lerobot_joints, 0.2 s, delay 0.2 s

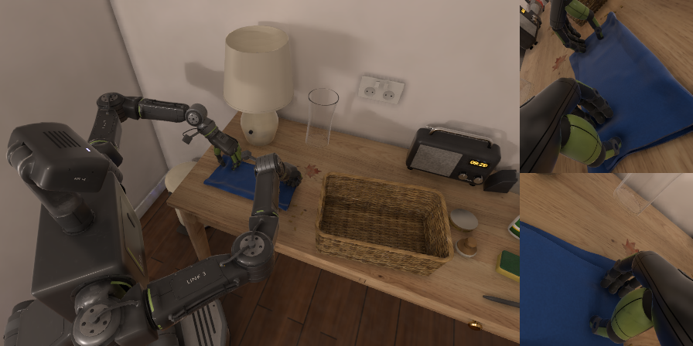R joints 91 -3 -93 62 -110 59 -141, 576 138 21, -2 -2 -100, 85 53 -2, 40, tips 15 19 124, 21 74 125, 5 75 126, -13 75 122, -28 77 109. L joints 101 83 -104 113 103 -49 -20, 430 314 20, 2 -4 -100, -71 70 -4, 28, tips 16 -27 124, 21 -70 125, 4 -69 126, -13 -64 122, -28 -66 110. Torso joints 226. Camera 263 -506 863, 23 64 -73, 93 -36 -3
{"right_j1.pos": 91.1, "right_j2.pos": -2.6, "right_j3.pos": -92.9, "right_j4.pos": 62.3, "right_j5.pos": -109.6, "right_j6.pos": 58.7, "right_j7.pos": -140.8, "right_grip.pos": 42, "right_thumb_x.pos": 15.1, "right_thumb_y.pos": 19.2, "right_thumb_z.pos": 124.3, "right_index_x.pos": 21.1, "right_index_y.pos": 74.5, "right_index_z.pos": 125.3, "right_middle_x.pos": 4.5, "right_middle_y.pos": 74.6, "right_middle_z.pos": 125.6, "right_ring_x.pos": -12.5, "right_ring_y.pos": 74.8, "right_ring_z.pos": 121.9, "right_little_x.pos": -27.9, "right_little_y.pos": 77.1, "right_little_z.pos": 109.1, "left_j1.pos": 100.5, "left_j2.pos": 82.9, "left_j3.pos": -103.9, "left_j4.pos": 112.8, "left_j5.pos": 102.9, "left_j6.pos": -48.7, "left_j7.pos": -19.8, "left_grip.pos": 29, "left_thumb_x.pos": 15.8, "left_thumb_y.pos": -26.5, "left_thumb_z.pos": 123.7, "left_index_x.pos": 20.8, "left_index_y.pos": -69.7, "left_index_z.pos": 125.0, "left_middle_x.pos": 4.3, "left_middle_y.pos": -69.3, "left_middle_z.pos": 125.7, "left_ring_x.pos": -12.7, "left_ring_y.pos": -63.9, "left_ring_z.pos": 121.7, "left_little_x.pos": -27.9, "left_little_y.pos": -66.4, "left_little_z.pos": 109.6, "t1.pos": 225.9}

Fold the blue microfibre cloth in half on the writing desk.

{"right_j1.pos": 93.8, "right_j2.pos": -2.0, "right_j3.pos": -91.2, "right_j4.pos": 62.9, "right_j5.pos": -107.2, "right_j6.pos": 60.8, "right_j7.pos": -142.3, "right_grip.pos": 57, "right_thumb_x.pos": 15.0, "right_thumb_y.pos": 11.8, "right_thumb_z.pos": 124.5, "right_index_x.pos": 21.1, "right_index_y.pos": 82.1, "right_index_z.pos": 125.5, "right_middle_x.pos": 3.5, "right_middle_y.pos": 81.5, "right_middle_z.pos": 125.6, "right_ring_x.pos": -12.5, "right_ring_y.pos": 81.1, "right_ring_z.pos": 121.9, "right_little_x.pos": -27.9, "right_little_y.pos": 82.4, "right_little_z.pos": 109.1, "left_j1.pos": 103.5, "left_j2.pos": 83.2, "left_j3.pos": -100.8, "left_j4.pos": 114.5, "left_j5.pos": 100.8, "left_j6.pos": -53.7, "left_j7.pos": -12.2, "left_grip.pos": 48, "left_thumb_x.pos": 15.3, "left_thumb_y.pos": -13.7, "left_thumb_z.pos": 123.9, "left_index_x.pos": 20.8, "left_index_y.pos": -79.9, "left_index_z.pos": 125.2, "left_middle_x.pos": 4.3, "left_middle_y.pos": -80.0, "left_middle_z.pos": 124.7, "left_ring_x.pos": -12.7, "left_ring_y.pos": -75.4, "left_ring_z.pos": 121.7, "left_little_x.pos": -27.9, "left_little_y.pos": -79.7, "left_little_z.pos": 109.6, "t1.pos": 225.8}
